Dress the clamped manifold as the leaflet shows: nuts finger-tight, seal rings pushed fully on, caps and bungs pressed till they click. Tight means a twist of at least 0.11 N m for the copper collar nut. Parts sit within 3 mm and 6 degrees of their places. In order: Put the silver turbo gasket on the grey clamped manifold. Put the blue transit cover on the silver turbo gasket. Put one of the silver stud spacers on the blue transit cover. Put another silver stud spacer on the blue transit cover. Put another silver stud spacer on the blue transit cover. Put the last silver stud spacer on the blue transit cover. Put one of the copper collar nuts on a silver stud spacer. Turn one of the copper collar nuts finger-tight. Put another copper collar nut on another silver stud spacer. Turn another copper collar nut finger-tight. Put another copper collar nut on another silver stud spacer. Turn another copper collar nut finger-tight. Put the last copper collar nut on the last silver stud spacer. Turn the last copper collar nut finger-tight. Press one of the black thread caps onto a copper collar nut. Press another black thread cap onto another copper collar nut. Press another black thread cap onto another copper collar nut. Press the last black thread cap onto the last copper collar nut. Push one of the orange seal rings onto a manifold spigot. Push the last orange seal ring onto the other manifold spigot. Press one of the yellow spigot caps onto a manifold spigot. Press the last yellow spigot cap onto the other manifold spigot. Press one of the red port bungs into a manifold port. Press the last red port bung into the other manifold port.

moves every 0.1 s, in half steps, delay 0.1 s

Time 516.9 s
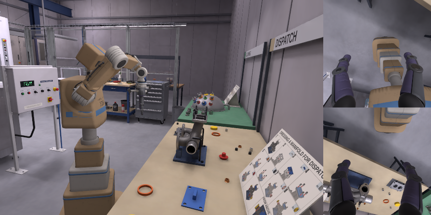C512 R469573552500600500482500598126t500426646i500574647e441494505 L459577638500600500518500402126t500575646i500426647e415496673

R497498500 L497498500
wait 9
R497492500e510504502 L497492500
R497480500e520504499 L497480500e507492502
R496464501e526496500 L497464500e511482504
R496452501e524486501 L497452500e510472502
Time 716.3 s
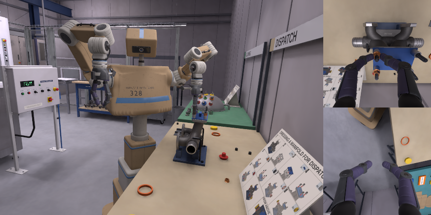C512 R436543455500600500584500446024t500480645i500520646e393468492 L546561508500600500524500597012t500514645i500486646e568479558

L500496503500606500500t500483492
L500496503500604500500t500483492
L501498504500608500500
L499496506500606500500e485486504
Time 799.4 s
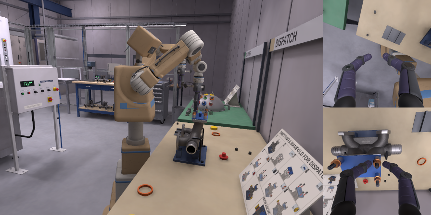C512 R553561535500600500522500598025t500479646i500521647e531476485 L540543650500600500516500401026t500522646i500479647e485469662

R499498498501384502500
R499498498502386499500
R496498498502384499500
R497498497500384500500e485484513
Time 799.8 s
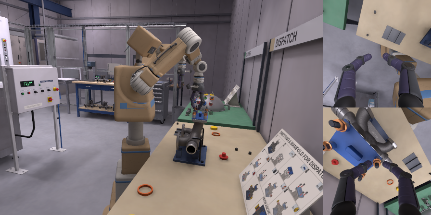C512 R554561535500600500439500579025t500479646i500521647e529472486 L540543650500600500516500401026t500522646i500479647e485469662

R497498497500384500500
R497496497500382500500
R496496498502384499500e494496505
R497498497502386499500
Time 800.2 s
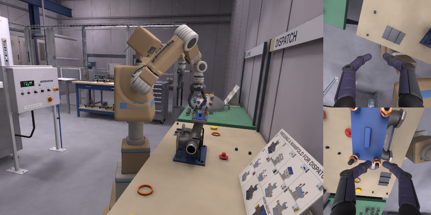C512 R553560534499600499400499505025t500479646i500521647e525469488 L540543650500600500516500401026t500522646i500479647e485469663

R497498497500384500500e503502503
R499498498500384500500
R499498498502386499500e503502500
R497498497502386499500
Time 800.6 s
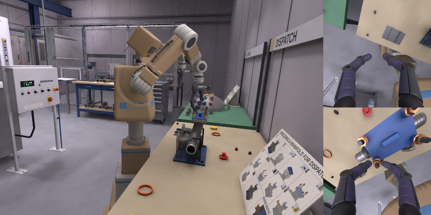C512 R553561534500600499433500426025t500479646i500521647e524468488 L540543650500600500516500401026t500522646i500479647e485469662

R497498497500384500500e503504500
R497498497500384500500
R499498498500386500500e506504501
R499496498500384500500
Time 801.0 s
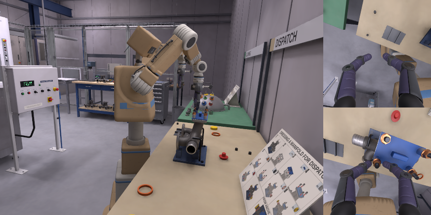C512 R553561534500600500513500401025t500479646i500521647e524468488 L540543650500600500516500401026t500522646i500479647e485469662

R499498498500384500500e504502499
R497498497502390499500t500506500i500495500
R497498497500432500500
R497498497500474500500t500506500i500495500
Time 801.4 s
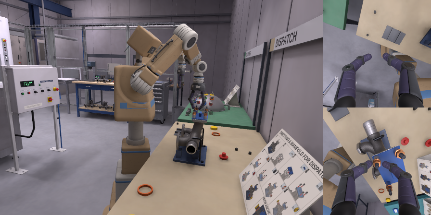C512 R554561534500600500580500440021t500482646i500519647e524468488 L540543650500600500516500401026t500522646i500479647e485469663

Ri500495500
Rt500501500i500495500
Rt500502499i500499499
Rt500507497i500492497
Rt500513495i500486494
Rt500516493i500481491
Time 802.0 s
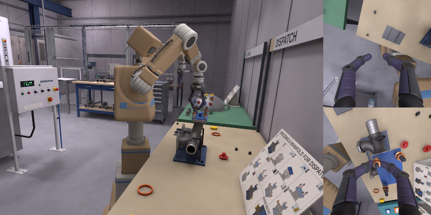C512 R554561534500600500583500444013t500485646i500514647e524468488 L540543650500600500516500401026t500522646i500479647e485469663

Rt500515494
hold
Ri500482492
hold
R499496498500508500500
R499496498500550500500
R497496497500592500500
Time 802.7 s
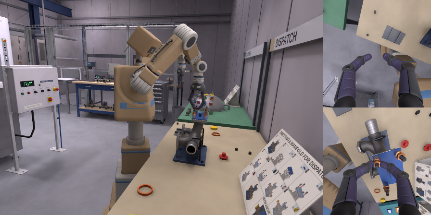C512 R553561534500600500579500438011t500486646i500514646e524468488 L540543650500600500516500401026t500522646i500479647e485469663

R497498497500610500500
R497498497500618500500
R497496497500618500500
R497496497499618498500
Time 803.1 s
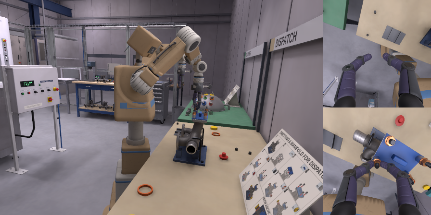C512 R553561534500600500508500400011t500486646i500514646e528471486 L540543650500600500516500401026t500522646i500479647e485469663

R497498497499616498500e511512501
R497498497500616500500
R497496497500618500500
R497498497500614500500
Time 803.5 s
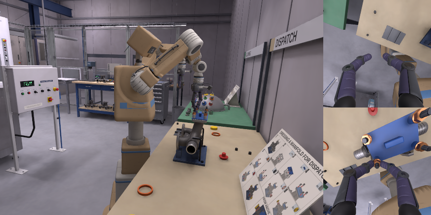C512 R553561534500600500429500429011t500486646i500514646e530474485 L540543650500600500516500401026t500522646i500479647e485469663

R496498498500618500500
R496496498500618500500e510512502
R497496497500614500500e499498506
R496498498500614500500
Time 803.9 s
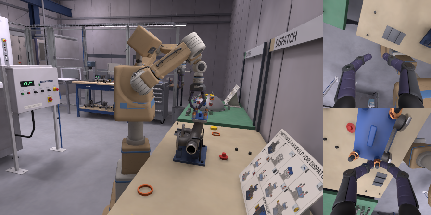C512 R553561534500600500401500510011t500486646i500514646e533478484 L540543650500600500516500401026t500522646i500479647e485469663

R496498498500616500500e499500506
R499498498500618500500
R497496500500616500500e500500503
R497496500501616502500e497498503
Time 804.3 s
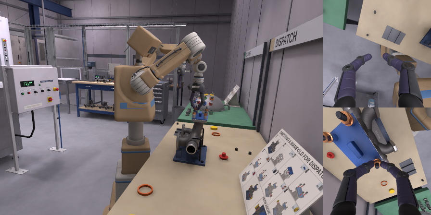C512 R554561534500600499444500583011t500486646i500514646e533478485 L540543649500600500516500401026t500522646i500479647e485469663

R499498498500616500500
R499496498500614500500e501502502
R497496500500616500500
R497498500500616500500e500500500
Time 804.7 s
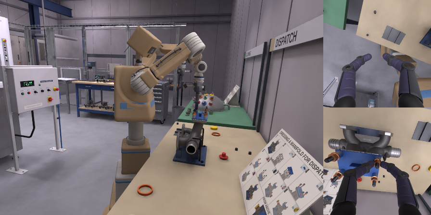C512 R553561534499600500527500596011t500486646i500514646e533478484 L540543649500600500516500401026t500522646i500479647e485469662

R499498498502616499500e498496501
R499496498500608500500t500511496i500486494
R499496498500568500500t500504499i500495499
R499498498500524500500t500499500i500501500
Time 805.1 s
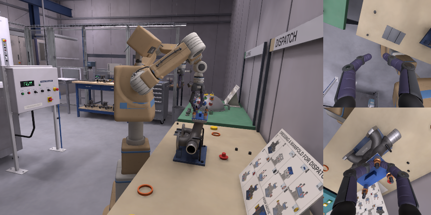C512 R554561534499600500588500548012t500485646i500514646e534478484 L539543649500600500516500401026t500522646i500479647e485469662

Rt500497500i500503500
Rt500496499i500505499
Rt500495499i500506500
Ri500504500
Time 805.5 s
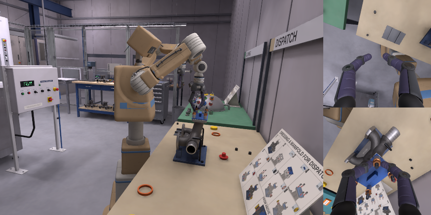C512 R554561534499600500590500544019t500481646i500517646e534479484 L540543650500600500516500401026t500522646i500479647e485469662

Rt500498500
hold
hold
R496498498500452500500
R496498498502404499500e489486506
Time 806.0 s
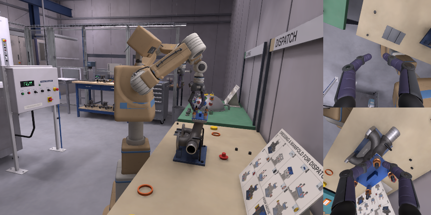C512 R554561534499600500588500548025t500479646i500520646e534479484 L540543650500600500516500401026t500522646i500479647e485469663

R496498498502384499500
R497496497500386500500
R499498498500386500500
R497498500500384500500e486484511
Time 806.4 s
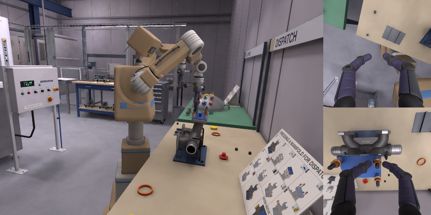C512 R553561534500600500522500597025t500479646i500520646e532476485 L540543649500600500516500401026t500522646i500479647e485469663

R496498498500382500500
R497496497500384500500
R497498497500386500500e486486511
R497498497500384500500
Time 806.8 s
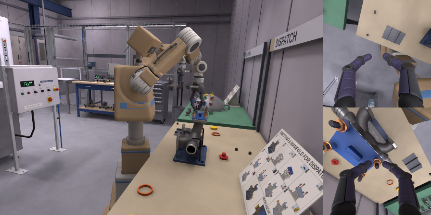C512 R553561534499600500439500579025t500479646i500520646e529472486 L540543650500600500516500401026t500522646i500479647e485469663

R497498497500384500500
R497496500502384499500
R497496500502386499500
R497498497500384500500
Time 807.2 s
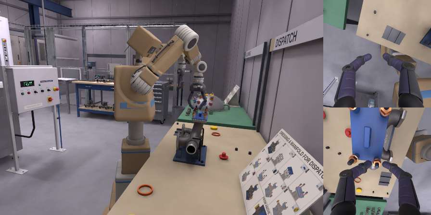C512 R553561535500600500400500505025t500479646i500520646e525469488 L540543650500600500516500401026t500522646i500479647e485469663

R497498497500382500500e504504502
R497498497500386500500
R499498496500384500500e504504499
R497498497500384500500
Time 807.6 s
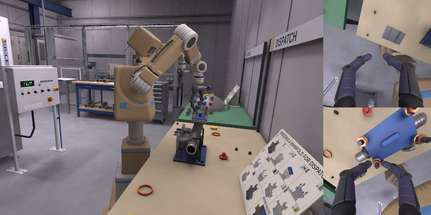C512 R553561534500600499432499427025t500479646i500520646e524468488 L540543650500600500516500401026t500522646i500479647e485469662

R499498498500382500500e503504500
R499498498500384500500
R499498498500384500500e504504499
R497496497502384499500
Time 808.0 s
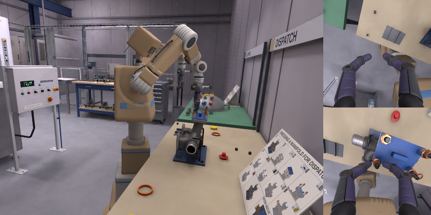C512 R554561534500600499513499401025t500479646i500520646e524469489 L540543650500600500516500401026t500522646i500479647e485469662

R497498497501384502500e505504496
R497498497500394500500t500505500i500496500
R499498498500432500500
R497498500500474500500t500505500i500496500
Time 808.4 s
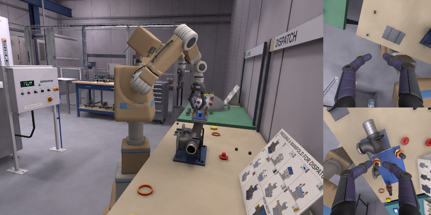C512 R554561534500600500580500440021t500481646i500519646e524469488 L540543649500600500516500401026t500522646i500479647e485469662

Rt500505500i500496500
Rt500505500i500496500
Rt500500499i500496500
Rt500504498i500494498
Rt500509496i500487495
Rt500514494i500482491
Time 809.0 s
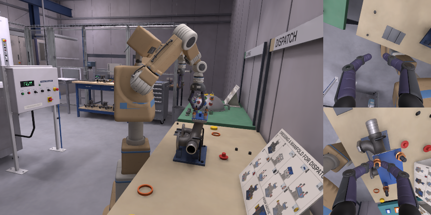C512 R554561534500600500583500444014t500484646i500515647e524468488 L540543650500600500516500401026t500522646i500479647e485469662

hold
R497496497t500514494i500482492
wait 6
R499494496
hold
hold
R497496497500548500500
R497496497500596500500
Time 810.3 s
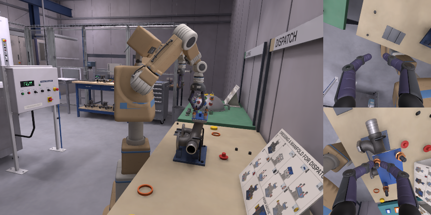C512 R553561534500600500580500440011t500485646i500514646e524468488 L540543650500600500516500401026t500522646i500479647e485469662

R497496497500612500500
R497496497500618500500
R497496497500616500500
R497496497499614498500
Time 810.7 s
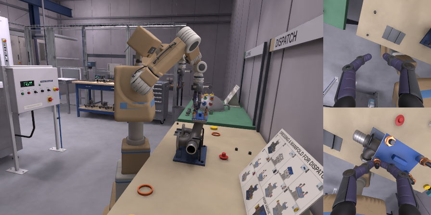C512 R554561534500600500507500400011t500486646i500514646e528472486 L540543650500600500516500401026t500522646i500479647e485469662

R497496497499614498500e511510501
R497496497500618500500
R497496497500618500500
R497496497500618500500
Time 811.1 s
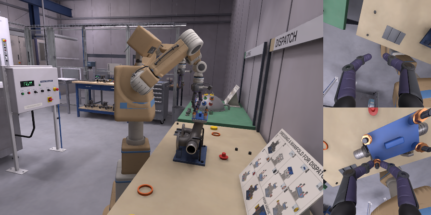C512 R554561534500600500429500429011t500486646i500514646e531474485 L540543650500600500516500401026t500522646i500479647e485469663

R496496498500618500500
R496496498500614500500e508510504
R497496497500616500500e498498507
R497496497500614500500
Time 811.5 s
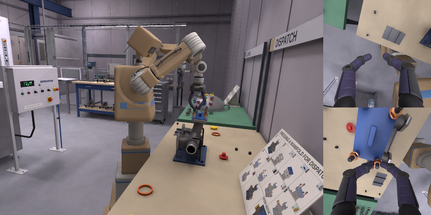C512 R553561534500600500400500509011t500486646i500514646e533478484 L540543649500600500516500401026t500522646i500479647e485469663

R497496500500616500500e499500506
R499496498500616500500
R497496497500616500500e504504502
R499496498500616500500e498498504
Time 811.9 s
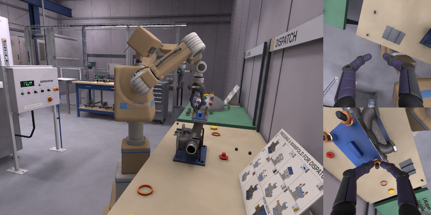C512 R554561534500600500443500582011t500486646i500514646e533478484 L540543649500600500516500401026t500522646i500479647e485469662

R499496498500616500500
R499496498500614500500e498498501
R499496498500614500500
R499496498500616500500e503502500
